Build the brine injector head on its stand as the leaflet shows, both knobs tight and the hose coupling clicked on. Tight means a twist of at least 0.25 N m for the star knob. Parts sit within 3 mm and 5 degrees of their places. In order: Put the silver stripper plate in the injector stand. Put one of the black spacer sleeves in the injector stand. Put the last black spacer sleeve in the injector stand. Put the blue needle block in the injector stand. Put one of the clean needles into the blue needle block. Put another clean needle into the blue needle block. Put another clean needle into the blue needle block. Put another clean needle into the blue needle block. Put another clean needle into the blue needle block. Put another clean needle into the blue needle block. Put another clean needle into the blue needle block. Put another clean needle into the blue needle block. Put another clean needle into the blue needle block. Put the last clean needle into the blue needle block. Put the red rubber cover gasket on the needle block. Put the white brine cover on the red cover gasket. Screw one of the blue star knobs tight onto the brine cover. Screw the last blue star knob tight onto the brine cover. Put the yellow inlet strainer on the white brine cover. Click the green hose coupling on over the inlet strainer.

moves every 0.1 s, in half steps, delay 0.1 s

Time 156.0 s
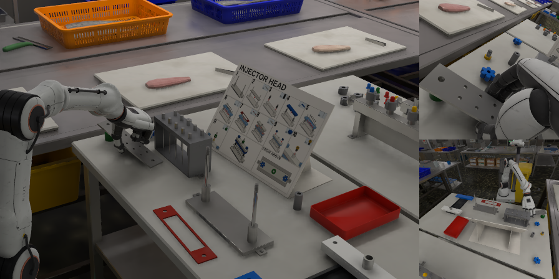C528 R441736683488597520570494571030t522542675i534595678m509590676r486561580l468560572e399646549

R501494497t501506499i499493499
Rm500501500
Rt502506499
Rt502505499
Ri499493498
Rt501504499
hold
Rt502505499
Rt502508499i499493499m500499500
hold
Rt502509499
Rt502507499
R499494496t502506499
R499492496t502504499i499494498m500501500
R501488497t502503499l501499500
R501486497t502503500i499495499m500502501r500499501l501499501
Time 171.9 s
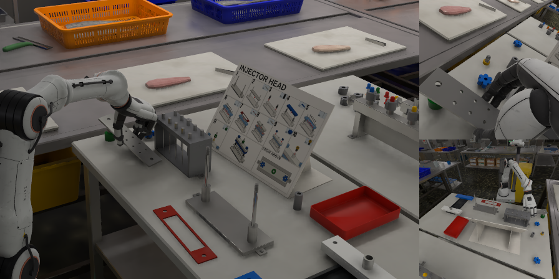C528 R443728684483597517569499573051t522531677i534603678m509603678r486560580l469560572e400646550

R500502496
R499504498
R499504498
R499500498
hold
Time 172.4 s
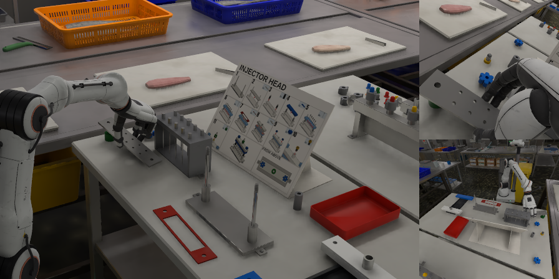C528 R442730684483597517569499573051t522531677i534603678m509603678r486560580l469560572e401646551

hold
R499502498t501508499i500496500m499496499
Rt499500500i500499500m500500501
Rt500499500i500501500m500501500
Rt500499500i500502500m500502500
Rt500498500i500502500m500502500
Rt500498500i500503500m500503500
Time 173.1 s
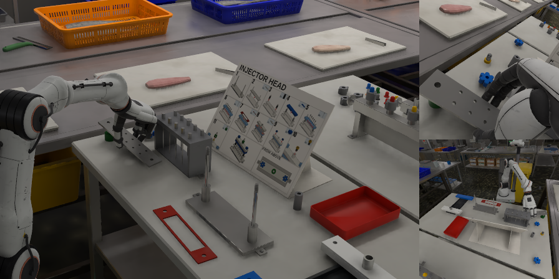C528 R442730685483597517569499573055t522529677i534604678m509605678r486560580l469560572e401646551

Rt500495500i500504500m500505500r500500504l501497503
Rt500496500m500503500r500498505l500498504
Rr500497510l501497508
Rl500499505
Rr500500505
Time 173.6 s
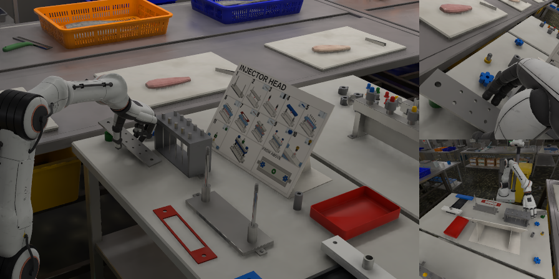C528 R442731685483597517569499573064t521524677i534609678m509609678r486558585l469557577e401646551

Rr500500503l500500502
Rr500500503l501500502
Rl501500502
Rr500500502l501500502
R502498495l500500502
R505498492
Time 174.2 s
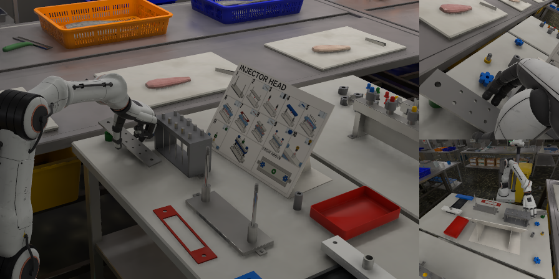C528 R442731685483597517569499573064t521524677i534609678m509609678r486557593l470556583e401646551

R505498492l500499501
hold
hold
R502498495t500503500i500496500m500497500
Rt500506500i500494500m500494500
Ri500494500
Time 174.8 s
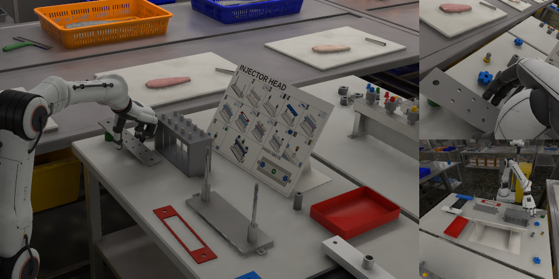C528 R443731684483597517568499573063t521524677i534608678m509608678r486557594l469555584e401646550

Rt500505500i500494500m499494500
Rt500504500i500499500m499500500
Rt500505499i499496499m499497499
Rt501515497i499492498m500493497r500500496l501501497
Rt502523495i498487497m500487496l501501496
Rm500488496r500500496
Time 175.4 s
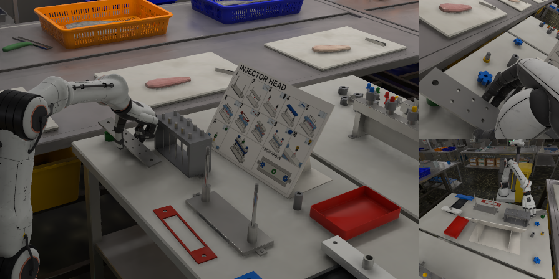C528 R443731683483597517569499573052t521530677i534603678m509603678r486557593l470555584e401646550

Rt501522495i499487498m499488497r500500496l501501496
Rt501521495i499488498m499489497r500500496
Rr500501496l501501497
Rt501520496r500501496l500501497
Rt501519496i499489498m500490497r500501496l500501497
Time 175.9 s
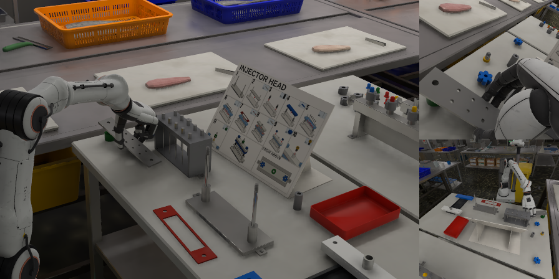C528 R443731683483597517569499573050t521531676i534602678m509602678r486558586l470557578e401646550

R501496497r500501496l500501497
R501494497r500501496l500501497
R501492497t501518497i499490498m499491498
R501488497r499502498
R501486497l500501499
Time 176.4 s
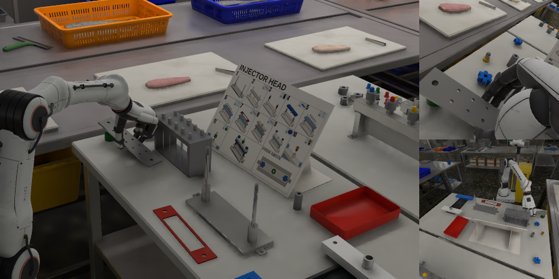C528 R443731683483597517569499573051t521530676i534602678m509602678r486559581l470559573e401646550

R503484497
R501484497t502516497i499492499m500492498r500501499
R501486497t502515497m500493498
hold
Rt501514497i499493498m500494498
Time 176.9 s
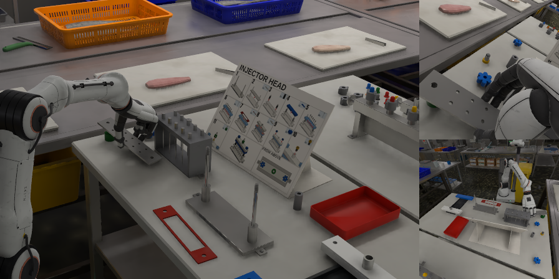C528 R443729683483597517569499573051t521530677i534602679m509602678r486561579l469560572e401646550

Rt501513498
hold
Rt502515498
R500490496t502516497m499493498
R500490496t502517497i499492499m499492498
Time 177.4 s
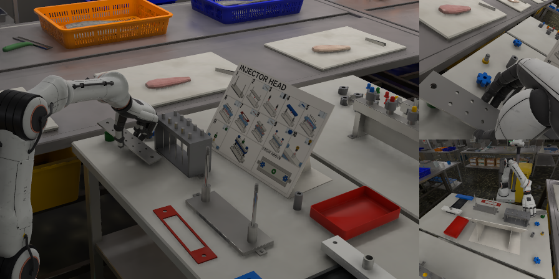C528 R443729684483597517569499573051t521529677i534601678m509602678r486561579l469560572e401646550

R500494496t501508499i500494500m499494499
R501496497t500503500i500498500m500498500
R501494497t500499500i500501500
Rt500493501i501507501m500504501r500496515l502496513
R501496497t500492501m500505501
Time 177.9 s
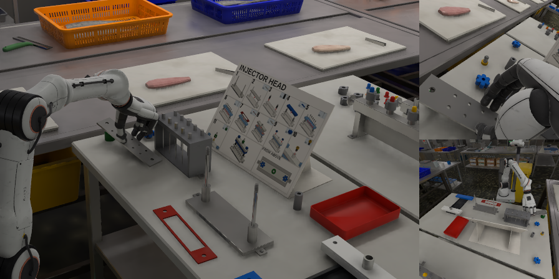C528 R444727683483597517569499573032t522540675i533593677m509595677r486561579l469560572e400646550

Rt500495501r500498512
Rm500504500l500500503
R501498497m500503501
R501496497
R499484496m500502501
R495470493t500502500i500498500m500498500
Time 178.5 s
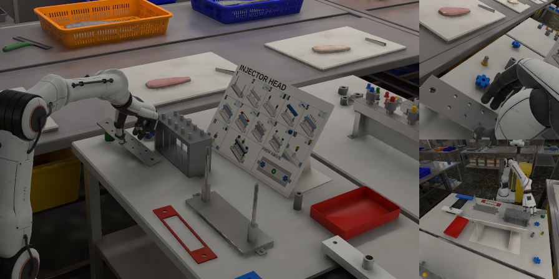C528 R443727683483597517569499573045t521533677i534599678m509600678r486557594l470556585e400646549

R484456487495506498500t500504500m500497499r500500499l500500499
R471448481489512493500t500509498i499496499m500494498r500500496l500500497
R459450477486514490500t500501500i500498500m500497500r499500500l500499500
R456454474482518487500t500503500i500496500m500496500r500500501l500500501
R454458475482518486500m500497501
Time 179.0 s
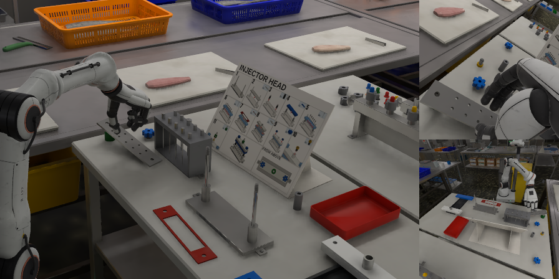C528 R438716680488599512574500567035t522540676i533596677m509596677r486557592l470556583e397645546

R455458477482518487500i500496500m500495500
R465466481486514490500t500503500i500496500m500495500
R478478487489510493500t500503500i500496500m500497500
R489490493t499500500i500501500m500499500
R495496498496500500500t500505499i499498499m500497499r500500498l500500498
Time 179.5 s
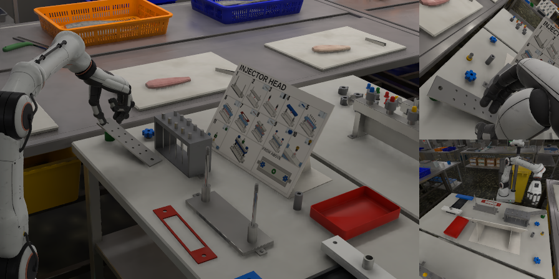C528 R429706674500600501583500555027t522542676i534590678m509589678r486557594l470556585e394645547

Rt500501500i500499500m500499500r500500501l500499500
Rt500502500m500499500r499500500l500499500
R501498497t500506499i500497500m500497499r500501497l500500498
Rt500500501i500500501m500501500r500500501l500501500
R501500497r500500501
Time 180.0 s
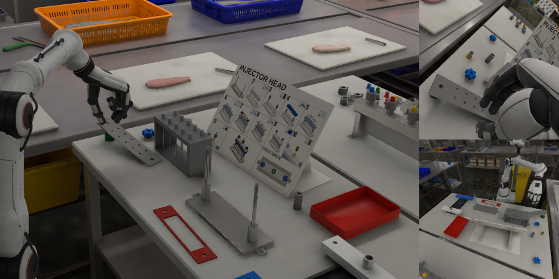C528 R428706674500600499583501555022t522545676i534589678m509588677r485557593l470555584e394645549

Ri500501500
R501500497
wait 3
R501498497
hold
R502498495 B499502500
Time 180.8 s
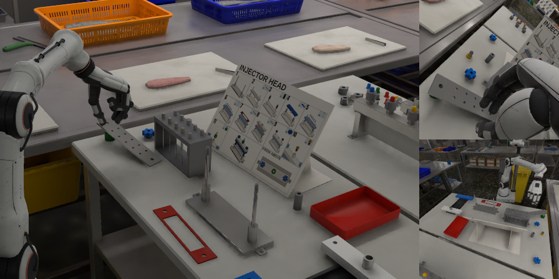C528 R429706674500600499583501555023t521544677i533589678m509589677r486557594l470556584e394645549

R504498494 B499503500
R504498494 B500503500
R508498493 B500504500
R509498490 B499505500
R507498489 B499506500
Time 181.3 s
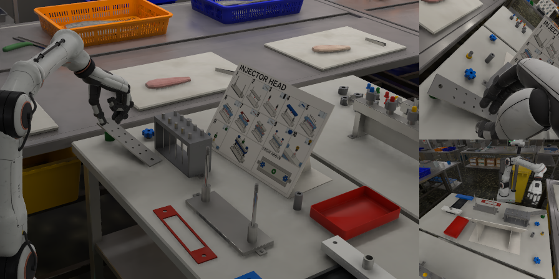C528 R429706674500600499583501555024t521544677i533589678m509589677r486557594l470556584e393645549

R510498488 B500506500
R513498489 B500507500
R513498489 B499508500
R512498487 B499509500
R515498484 B499509500
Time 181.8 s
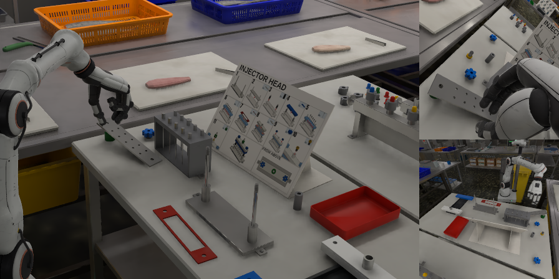C528 R429707674500600499583501555024t521544677i533589678m509589677r486557594l470556584e390644549

R518498485 B499510500
R517496483 B498511500
R517498483 B498512500
R519498482 B499512500
R519498482 B499512500
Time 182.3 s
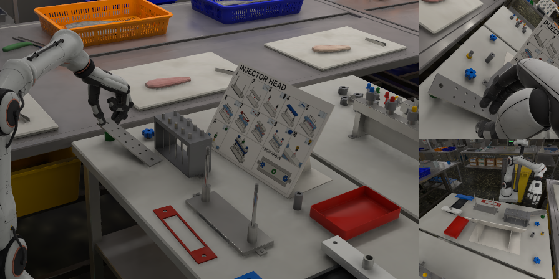C528 R428707673500600499583501555024t521544677i533589678m509589677r486557594l470556584e386644549

R521498481 B499513500
R522498479 B498514500
R520498480 B498514500
R522496479 B498514500
R524498478 B499515500
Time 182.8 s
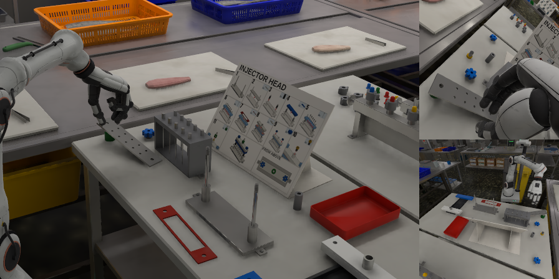C528 R428706673500600499583501555024t521544677i533589678m509589677r486557594l470556584e381643551

R524500478 B499515500
R524498478 B498516500
R525496476 B498516500
R523498476 B498516500
R526500477 B498516500
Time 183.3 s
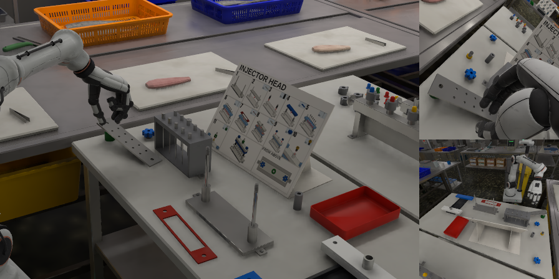C528 R429706673500600499583501555024t521544677i533589678m509589677r486557594l470556584e374643552

R526498477 B498517500
R527496475 B498517500
R525498476 B498517500
R527500475 B498517500
R526498477 B499517500
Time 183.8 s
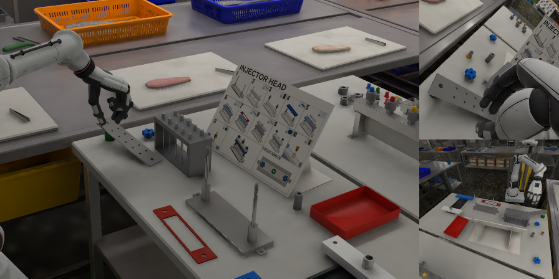C528 R428706673500600499583501555024t521544677i533589678m509589677r486557594l470556584e366642555

R527498475 B499517500
R526498477 B498517500
R526498477 B498517500
R525498476 B498517500
R527500475 B498517500
